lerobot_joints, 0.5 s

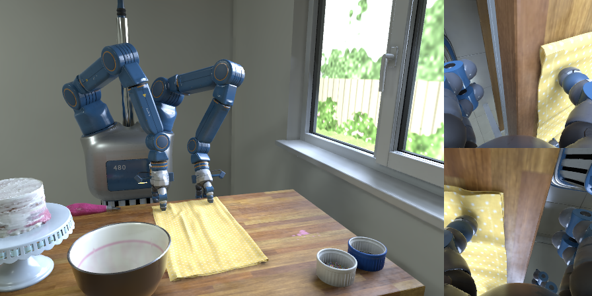R joints -39 73 -4 108 -76 18 -71, 360 106 13, 15 1 -99, -99 -5 -15, 83, tips 0 -54 116, 15 51 117, -15 51 117. L joints 33 58 -6 137 -7 -52 150, 344 279 -7, 51 3 -86, 86 5 51, 82, tips 0 54 116, 15 -51 117, -16 -51 117. Torso joints 351. Camera 1453 34 469, -94 26 -23, 26 96 1
{"right_j1.pos": -38.7, "right_j2.pos": 72.8, "right_j3.pos": -3.6, "right_j4.pos": 107.7, "right_j5.pos": -75.9, "right_j6.pos": 18.1, "right_j7.pos": -71.3, "right_grip.pos": 72, "right_thumb_x.pos": 0.0, "right_thumb_y.pos": -54.2, "right_thumb_z.pos": 115.8, "right_index_x.pos": 15.1, "right_index_y.pos": 51.2, "right_index_z.pos": 117.5, "right_middle_x.pos": -14.9, "right_middle_y.pos": 51.0, "right_middle_z.pos": 117.4, "left_j1.pos": 32.6, "left_j2.pos": 58.0, "left_j3.pos": -5.8, "left_j4.pos": 136.7, "left_j5.pos": -7.4, "left_j6.pos": -52.5, "left_j7.pos": 150.2, "left_grip.pos": 72, "left_thumb_x.pos": 0.0, "left_thumb_y.pos": 53.7, "left_thumb_z.pos": 115.9, "left_index_x.pos": 15.4, "left_index_y.pos": -51.2, "left_index_z.pos": 117.2, "left_middle_x.pos": -15.5, "left_middle_y.pos": -51.4, "left_middle_z.pos": 117.1, "t1.pos": 351.2}

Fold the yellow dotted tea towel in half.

{"right_j1.pos": -52.6, "right_j2.pos": 77.3, "right_j3.pos": -8.3, "right_j4.pos": 114.2, "right_j5.pos": -115.2, "right_j6.pos": 22.2, "right_j7.pos": -17.4, "right_grip.pos": 71, "right_thumb_x.pos": 0.0, "right_thumb_y.pos": -52.1, "right_thumb_z.pos": 115.8, "right_index_x.pos": 15.1, "right_index_y.pos": 51.2, "right_index_z.pos": 117.4, "right_middle_x.pos": -14.9, "right_middle_y.pos": 51.1, "right_middle_z.pos": 117.1, "left_j1.pos": 37.8, "left_j2.pos": 58.5, "left_j3.pos": -7.7, "left_j4.pos": 138.4, "left_j5.pos": -15.7, "left_j6.pos": -56.7, "left_j7.pos": 149.7, "left_grip.pos": 71, "left_thumb_x.pos": 0.0, "left_thumb_y.pos": 52.9, "left_thumb_z.pos": 116.0, "left_index_x.pos": 15.4, "left_index_y.pos": -50.7, "left_index_z.pos": 117.9, "left_middle_x.pos": -15.6, "left_middle_y.pos": -51.2, "left_middle_z.pos": 117.2, "t1.pos": 349.3}
